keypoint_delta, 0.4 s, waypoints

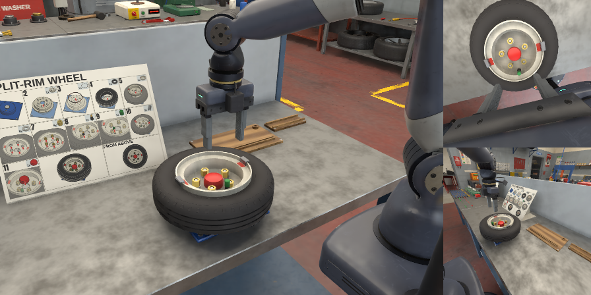R 11 365 707, -1 100 0, 85 0 53, 70. Base. Camera 573, 1 48 88, 100 -2 0

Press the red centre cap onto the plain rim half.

R516486476497500496505499500
